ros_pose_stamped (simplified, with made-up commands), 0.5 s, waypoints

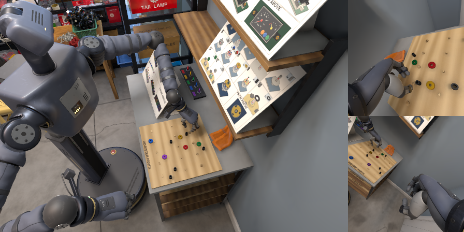R 441 -300 352, 0 0 -100, 76 64 0, 11, tips 17 28 107, 17 66 108, 6 43 74, -10 40 66, -21 39 60. L 532 236 75, 0 1 -100, -98 18 0, 28, tips 14 -25 124, 24 -68 125, 7 -68 125, -10 -40 66, -21 -39 59. Base. Camera 662 -400 1082, -19 55 -81, 95 31 -1
right_pose: {position: {x: 0.4410, y: -0.3005, z: 0.3517}, orientation: {x: -0.422, y: -0.907, z: -0.002, w: 0.000}}
right_gripper: {position: 0.0113}
right_thumb: {thumb_x: 0.0170, thumb_y: 0.0283, thumb_z: 0.1066}
right_index: {index_x: 0.0173, index_y: 0.0659, index_z: 0.1083}
right_middle: {middle_x: 0.0064, middle_y: 0.0433, middle_z: 0.0739}
right_ring: {ring_x: -0.0096, ring_y: 0.0401, ring_z: 0.0657}
right_little: {little_x: -0.0209, little_y: 0.0390, little_z: 0.0596}
left_pose: {position: {x: 0.5321, y: 0.2360, z: 0.0751}, orientation: {x: -0.642, y: 0.767, z: 0.002, w: 0.003}}
left_gripper: {position: 0.0277}
left_thumb: {thumb_x: 0.0144, thumb_y: -0.0254, thumb_z: 0.1243}
left_index: {index_x: 0.0240, index_y: -0.0678, index_z: 0.1249}
left_middle: {middle_x: 0.0067, middle_y: -0.0683, middle_z: 0.1247}
left_ring: {ring_x: -0.0097, ring_y: -0.0397, ring_z: 0.0662}
left_little: {little_x: -0.0210, little_y: -0.0394, little_z: 0.0593}
base: {forward: 0.0000, left: 0.0000, turn_left: 0.000}

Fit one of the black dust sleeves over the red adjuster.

right_pose: {position: {x: 0.4412, y: -0.3003, z: 0.3517}, orientation: {x: -0.422, y: -0.907, z: -0.002, w: 0.000}}
right_gripper: {position: 0.0116}
right_thumb: {thumb_x: 0.0170, thumb_y: 0.0284, thumb_z: 0.1066}
right_index: {index_x: 0.0171, index_y: 0.0658, index_z: 0.1082}
right_middle: {middle_x: 0.0064, middle_y: 0.0434, middle_z: 0.0731}
right_ring: {ring_x: -0.0096, ring_y: 0.0400, ring_z: 0.0657}
right_little: {little_x: -0.0213, little_y: 0.0391, little_z: 0.0589}
left_pose: {position: {x: 0.5221, y: 0.2254, z: 0.0606}, orientation: {x: -0.617, y: 0.787, z: -0.001, w: -0.001}}
left_thumb: {thumb_x: 0.0146, thumb_y: -0.0253, thumb_z: 0.1243}
left_ring: {ring_x: -0.0098, ring_y: -0.0397, ring_z: 0.0664}
left_little: {little_x: -0.0211, little_y: -0.0393, little_z: 0.0591}
